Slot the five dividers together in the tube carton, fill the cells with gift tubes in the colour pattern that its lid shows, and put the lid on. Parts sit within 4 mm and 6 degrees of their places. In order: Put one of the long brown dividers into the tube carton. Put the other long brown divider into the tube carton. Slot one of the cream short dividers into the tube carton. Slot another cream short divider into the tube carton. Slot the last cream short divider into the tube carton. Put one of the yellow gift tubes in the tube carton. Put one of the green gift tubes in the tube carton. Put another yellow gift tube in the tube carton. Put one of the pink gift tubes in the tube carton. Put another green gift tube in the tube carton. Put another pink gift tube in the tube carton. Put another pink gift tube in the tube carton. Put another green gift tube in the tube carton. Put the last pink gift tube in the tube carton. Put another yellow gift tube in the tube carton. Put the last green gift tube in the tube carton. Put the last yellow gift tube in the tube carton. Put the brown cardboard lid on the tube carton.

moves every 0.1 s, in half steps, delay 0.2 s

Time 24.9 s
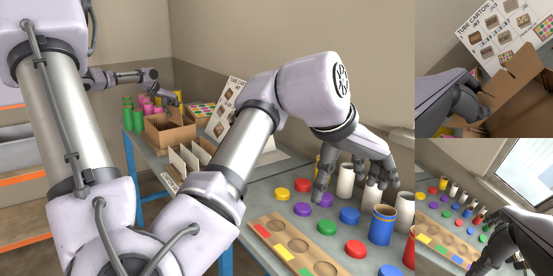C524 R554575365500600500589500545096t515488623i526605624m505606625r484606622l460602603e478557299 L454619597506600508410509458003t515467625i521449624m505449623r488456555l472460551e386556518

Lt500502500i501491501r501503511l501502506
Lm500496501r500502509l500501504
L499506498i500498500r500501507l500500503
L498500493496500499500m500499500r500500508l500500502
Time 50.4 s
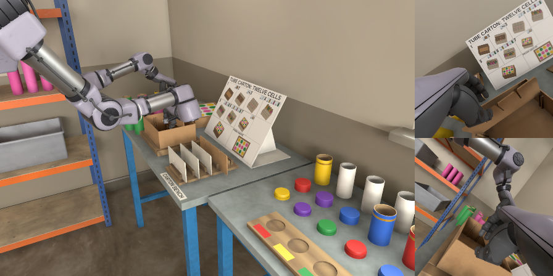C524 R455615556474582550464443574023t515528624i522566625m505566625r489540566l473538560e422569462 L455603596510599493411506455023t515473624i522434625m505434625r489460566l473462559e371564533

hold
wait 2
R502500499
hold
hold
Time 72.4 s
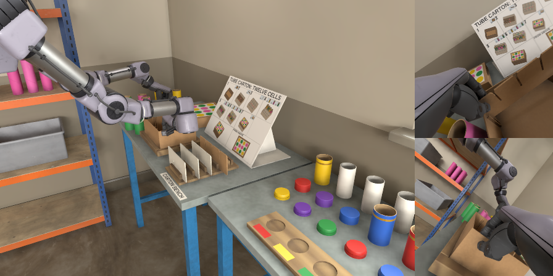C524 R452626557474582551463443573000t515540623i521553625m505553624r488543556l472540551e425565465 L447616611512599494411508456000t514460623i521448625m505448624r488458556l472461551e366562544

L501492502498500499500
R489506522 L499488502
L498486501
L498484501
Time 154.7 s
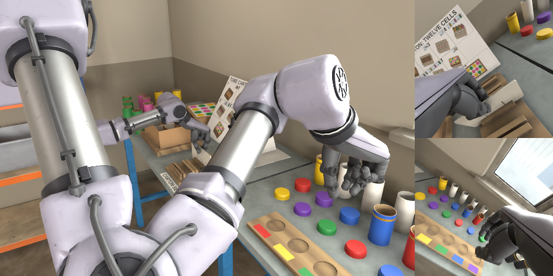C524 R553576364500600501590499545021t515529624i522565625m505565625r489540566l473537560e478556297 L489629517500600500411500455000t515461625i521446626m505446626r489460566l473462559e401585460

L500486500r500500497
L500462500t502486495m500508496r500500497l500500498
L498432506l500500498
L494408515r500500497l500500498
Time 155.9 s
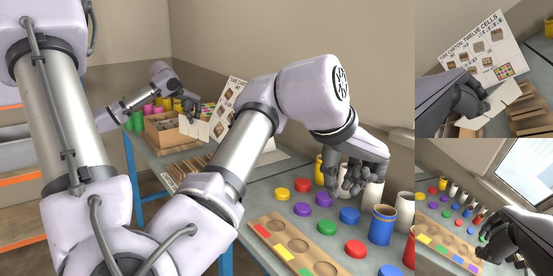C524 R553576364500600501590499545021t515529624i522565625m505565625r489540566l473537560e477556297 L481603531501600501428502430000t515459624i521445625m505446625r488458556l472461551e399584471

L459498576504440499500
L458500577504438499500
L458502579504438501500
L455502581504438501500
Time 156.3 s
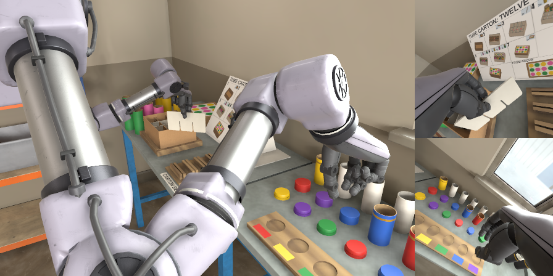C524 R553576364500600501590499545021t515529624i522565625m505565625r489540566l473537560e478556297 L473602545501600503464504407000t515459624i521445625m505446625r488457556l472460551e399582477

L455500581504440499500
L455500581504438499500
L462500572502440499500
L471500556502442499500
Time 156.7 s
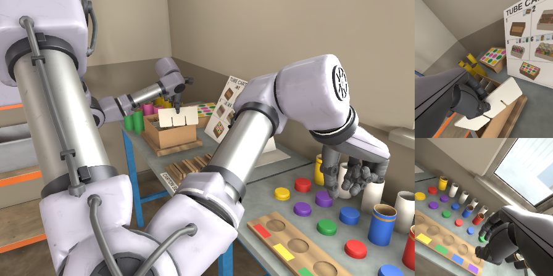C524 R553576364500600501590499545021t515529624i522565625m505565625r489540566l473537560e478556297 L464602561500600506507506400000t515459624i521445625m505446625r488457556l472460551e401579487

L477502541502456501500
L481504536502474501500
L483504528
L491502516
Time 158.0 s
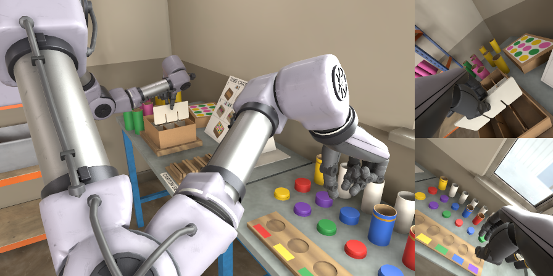C524 R553576364500600501590500545021t515529624i522565625m505565625r489540566l473537560e478556297 L457603575495600505539507408000t515459624i521445625m505446625r488457556l472460551e408573497

L504514501497502503500
L504512501
L504510501
L500510500503500497500
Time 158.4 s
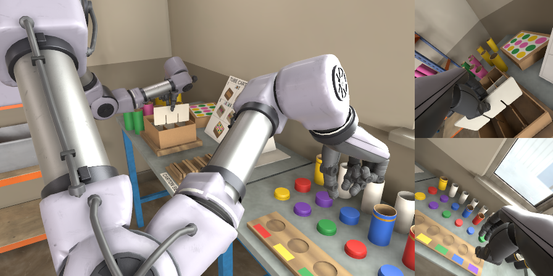C524 R553576364500600501590500545021t515529624i522565625m505565625r489540566l473537560e478556297 L457605575491600503537506407000t515459624i521445625m505446625r488457556l472460551e410573497

L497512497504500493500
L493516496504500493500
L492518498502500492500
L496514499
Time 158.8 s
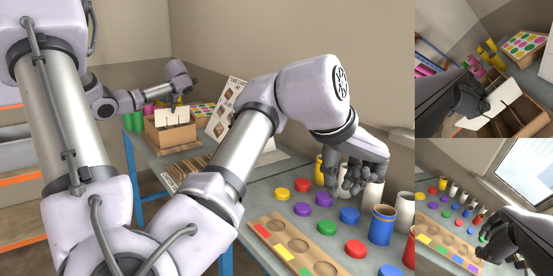C524 R553576364500600501590499545021t515529624i522565625m505565625r489540566l473537560e478556297 L458607575493600504537506407000t515459624i521445625m505446625r488457556l472460551e409573496

hold
hold
hold
L500514500
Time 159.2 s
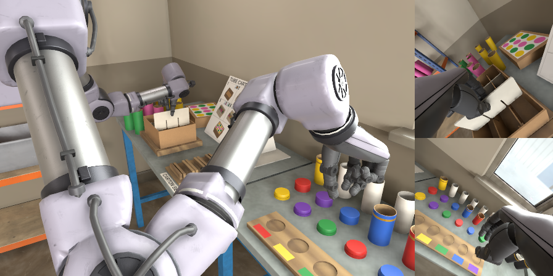C524 R553576364500600501590500545021t515529624i522565625m505565625r489540566l473537560e478556297 L457610574496600505537506407000t515459624i521445625m505446625r488457556l472460551e406574495

L502530501502498501500
L500548500
L500554500
L498562499
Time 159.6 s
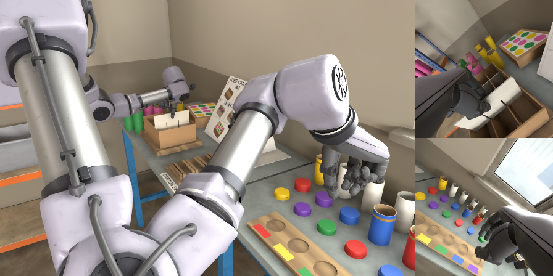C524 R553576364500600501590500545021t515529624i522565625m505565625r489540566l473537560e478556297 L457614575496600505538507408000t515459624i521445625m505446625r488457556l472460551e407575495

L500562500
L502556501t501487495i499508497m500507496
L500544500
L500522500
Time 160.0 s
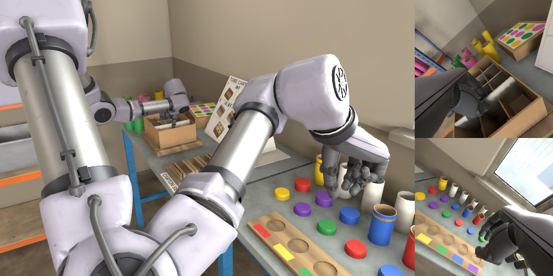C524 R553576364500600501590500545021t515529624i522565625m505565625r489540566l473537560e478556297 L457627575496600505538506408000t515459624i521445625m505446625r488457556l472460551e409576492

L500508500
hold
hold
Lt501490497i500506498m500505498
Lt500497499i500502499m500502499
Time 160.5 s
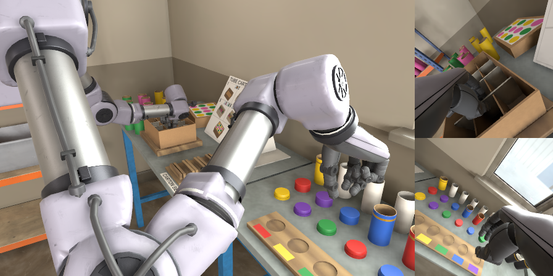C524 R553576364500600501590499545021t515529624i522565625m505565625r489540566l473537560e478556297 L457631575496600506538507408000t515459624i521445625m505447625r488457556l472460551e410576491

Lt500501500i500499500m500499500
hold
Lt500501500i500499500m500499500
L500502500i500499500m500499500
Lt500503500i500497500m500497500
Lt500507500i501493500m500493500r500501503l500501502
Lt500508500i501493500m500492500r500502506l500501504
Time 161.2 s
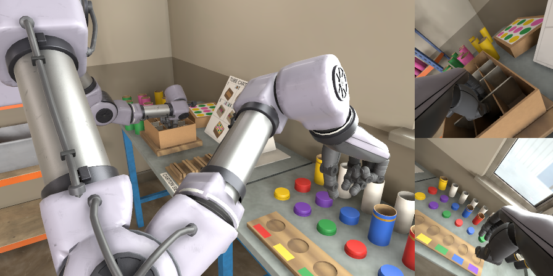C524 R553576364500600501590500545021t515529624i522565625m505565625r489540566l473537560e478556297 L457631575496600505538507408002t515461624i521443625m505444625r488457556l472460551e410576491

Lr500503507l500501504
Lr500501506l500501505
Lr500500504l500501504
L500496500r500500503l500501504
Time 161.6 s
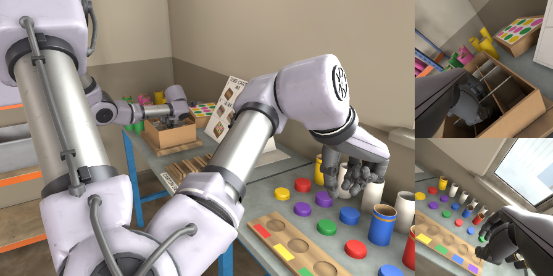C524 R553576364500600501590499545021t515529624i522565625m505565625r489540566l473537560e478556297 L457631575496600506538507408018t515469624i522436625m505436625r489460562l473461555e410576491

L500474500
L500448500
L499422502
L499408502
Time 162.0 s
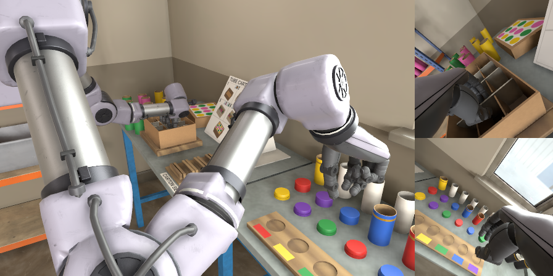C524 R553576364500600501590500545021t515529624i522565625m505565625r489540566l473537560e478556297 L457627575496600506538507408018t515469624i522436625m505436625r489460566l473462559e410576492

L500414500
L500440500
L500470500
hold
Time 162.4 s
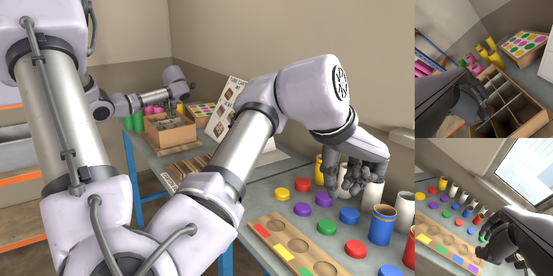C524 R553576365500600501590499545021t515529624i522565625m505565625r489540566l473537560e478556297 L457611575496600506538507408018t515469624i522436625m505436625r489460566l473462559e407575495

hold
L500500500
B500501500
B503505501
L500500500 B508512504
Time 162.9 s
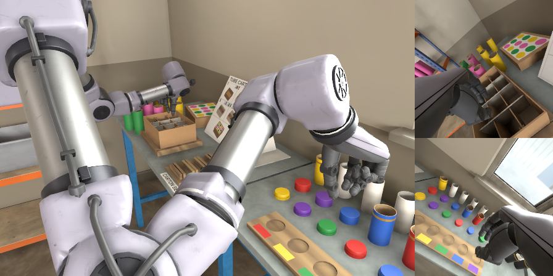C524 R553576364500600501590500545021t515529624i522565625m505565625r489540566l473537560e478556297 L457608575496600506538507408018t515469624i522436625m505436625r489460566l473462559e407574496

B514521507
B519531510
B524539512
B528546514
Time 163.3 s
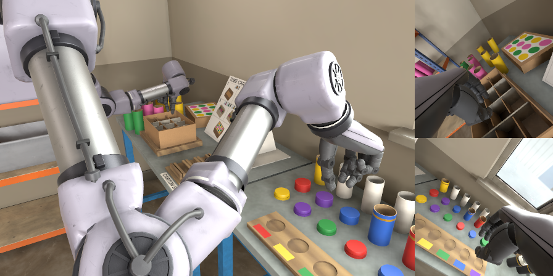C524 R555576373500600501589499546021t515529624i522565625m505565625r489540566l473537560e479556303 L456609582496600505539507408018t515469624i522436625m505436625r489460566l473462559e406574501

B532552515
B535556517
B537560518
B538562519
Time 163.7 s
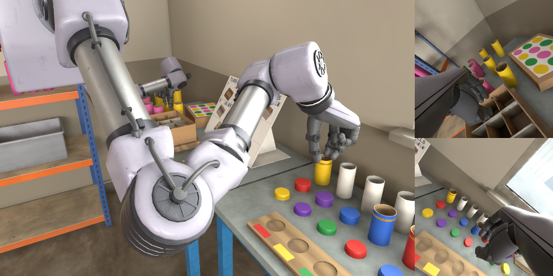C524 R557576401500600501587500549021t515529624i522565625m505565625r489540566l473537560e484556326 L450609606496600505543507410018t515470624i522436625m505436625r489460566l473462559e404574521

B537562518
B537561518
B535557518
B534555517
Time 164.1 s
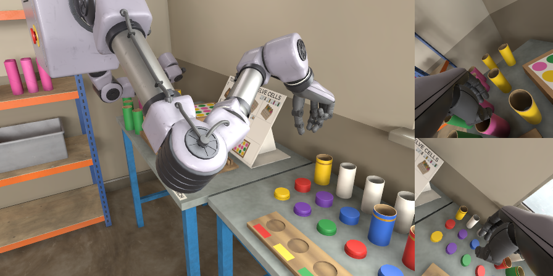C524 R559576438500600501584499554021t515529624i522565625m505565625r489540566l473537560e490556360 L441608637495600505547507412018t515469624i522436625m505436625r489460566l473462559e400574550

B530549515
B527542513
B522534511
B517526508
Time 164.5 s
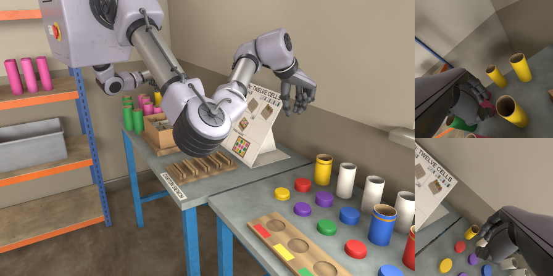C524 R559576471500600501582500558021t515529624i522565625m505565625r489540566l473537560e494556390 L432608664495600505551507414018t515469624i522436625m505436625r489460566l473462559e395574576

B511519505
B506510503
hold
hold
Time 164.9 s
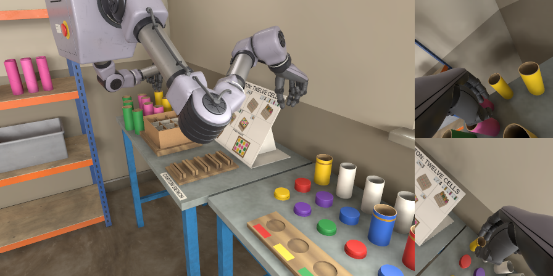C524 R558576486500600501581500559021t515529624i522565625m505565625r489540566l473537560e495556406 L427608677495600505553507416018t515469624i522436625m505436625r489460566l473462559e392574589

hold
hold
hold
hold
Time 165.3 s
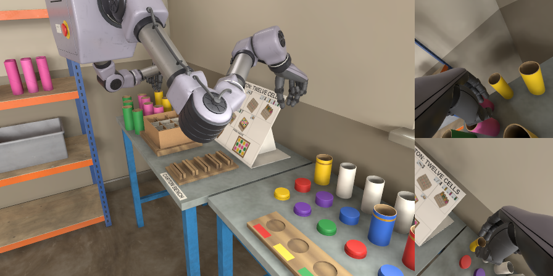C524 R558576486500600501580500559021t515529624i522565625m505565625r489540566l473537560e496556407 L427608676495600505553507416018t515469624i522436625m505436625r489460566l473462559e391574590

L514498517
L530496534500502500500t500503500i500498500m500498500
L538496542498518499500t500506500i500495500m500495500
L538498542497536497500t500509500i501492500m500492500
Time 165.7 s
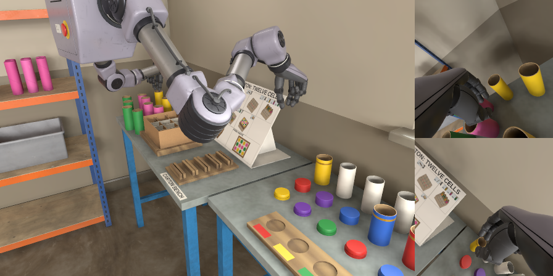C524 R558576486500600501580500559021t515529624i522565625m505565625r489540566l473537560e496556407 L429608678495600505553507416018t515470624i522436625m505436625r489460566l473462559e393574590

L541500552497548497500t500511500i501490500m500490500
L554500564495556496500t500511500i501489500m500489500
L559500567495558496500t500511500i501489500m500489500
L551502561497554497500t500511500i501489500m500489500
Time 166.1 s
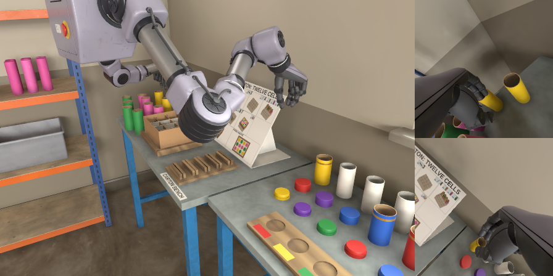C524 R558576486500600501580500559021t515529624i522565625m505565625r489540566l473537560e495556407 L437608688497600503530504405039t515480624i523426625m505426625r489460566l473462559e398570595

L543512552497542497500t500509500m500492500
L537518544499524498500
L528522531501510498500
L516524517
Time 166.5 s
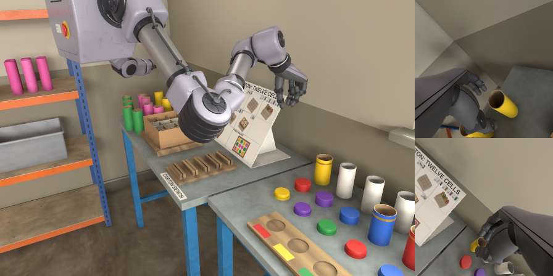C524 R558576486500600501580499559021t515529624i522565625m505565625r489540566l473537560e495556407 L447610700499600499497499400063t515492624i524414625m505414625r489460566l473462559e405562604

L507518506
hold
hold
hold
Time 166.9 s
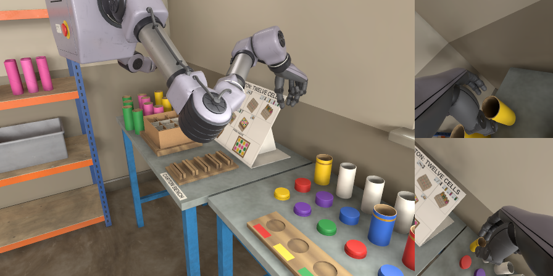C524 R558576486500600501580500559021t515529624i522565625m505565625r489540566l473537560e495556407 L451613703499600500495500400065t514494624i524414625m505413625r489460566l473462559e412557606

hold
hold
L500500500
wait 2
L501514498
L501526498t501498500i500503500m500502500
L501532498t501494500i499506500m500505500
L500526500t500491500i499509500m500509500
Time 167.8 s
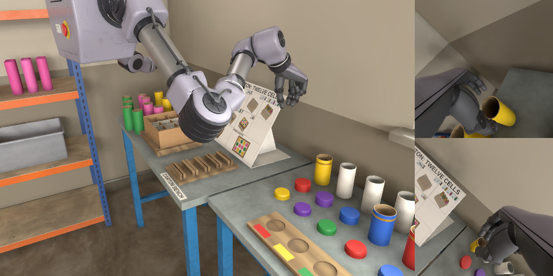C524 R558576486500600501580499559021t515529624i522565625m505565625r489540566l473537560e496556407 L451614703500600500495500400065t514494624i524414625m505413625r489460566l473462559e412557606

L500518500t500489500i499510500m500510500
L500510500t500489500i499511500m500511500
L500504500t500491500i500504500m500505500
Lt500499500i500501500m500500499
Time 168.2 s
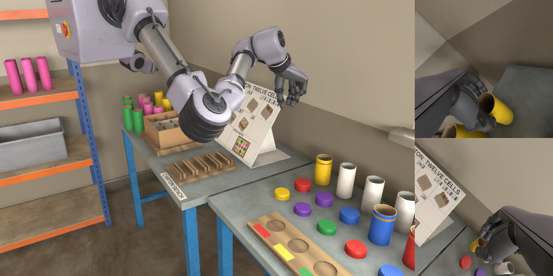C524 R558576486500600501580499559021t515529624i522565625m505565625r489540566l473537560e495556407 L450620703499600500495500400048t515485624i523422625m505422625r489460566l473462559e414557606

Lt501494499i500501500m500501499r500500499l500500499
Lt501490498i500504499m500504498r500500497l500500497
Lt501489498i500506499m500505499
Lt501488498i499507499m500507499r500500497
Lr500500497l500500498
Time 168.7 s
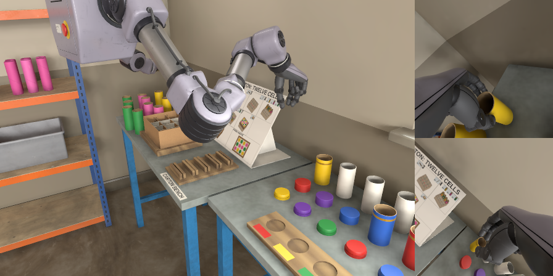C524 R558576486500600501580499559021t515529624i522565625m505565625r489540566l473537560e495556407 L451620703500600500495500400045t515484624i523424625m505424625r489460565l473462558e414556606

Ll500500498
Lr500500497l500500498
Lr500499497l500499498
hold
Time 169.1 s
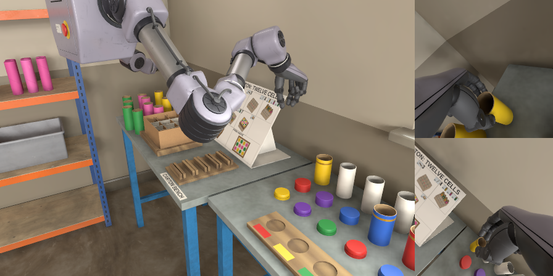C524 R558576486500600501580499559021t515529624i522565625m505565625r489540566l473537560e495556407 L450620703500600500495500400044t515483624i523424625m505425625r489460561l473462555e414557606

L500490500r500499498l500499498
L501470498
L500442494
L500418487r500499499l500499499
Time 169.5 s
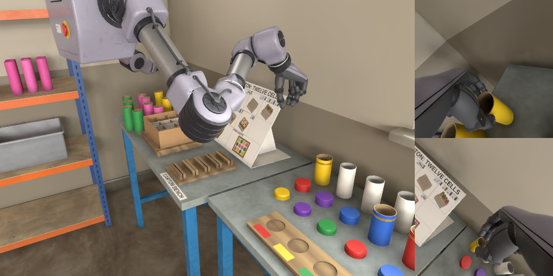C524 R558576486500600501580500559021t515529624i522565625m505565625r489540566l473537560e495556407 L451619703500600500495500400044t515483624i523424625m505425625r488459558l473461553e414557606

L500408473
L501402454
L501414432498504499500
L501430417498510499500
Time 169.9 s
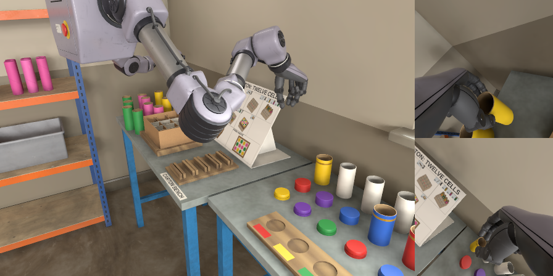C524 R558576486500600501580499559021t515529624i522565625m505565625r489540566l473537560e496556407 L451602699500600501495501400044t515483624i523424625m505425625r488458557l472460551e408560605

L503444405498522499500
L504458395498534499500
L504470388498540501500
L502482388498538501500
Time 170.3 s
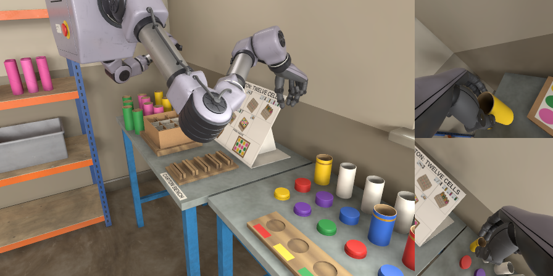C524 R559576486500600501580500559021t515529624i522565625m505565625r489540566l473537560e496556407 L451589682500600501485501401044t515483624i523424625m505425625r488458556l472460551e398567599

L502490386498534499500
L503496382498532499500
L503498382498532499500
L505500383498534501500
